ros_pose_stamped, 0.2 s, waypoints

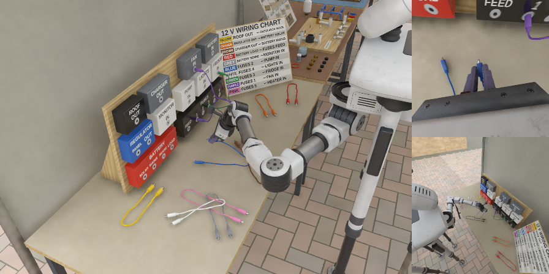R 746 55 66, 55 -4 -84, 21 -96 18, 12. Base. Camera 145 1166 1051, 39 -69 -61, -88 -46 -4
pose: {position: {x: 0.7455, y: 0.0547, z: 0.0663}, orientation: {x: 0.949, y: 0.128, z: 0.281, w: 0.057}}
gripper: {position: 0.0123}
base: {forward: 0.0000, left: 0.0000, turn_left: 0.000}

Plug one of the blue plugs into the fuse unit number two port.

pose: {position: {x: 0.7349, y: 0.0243, z: 0.0690}, orientation: {x: 0.946, y: 0.110, z: 0.284, w: 0.107}}
gripper: {position: 0.0004}
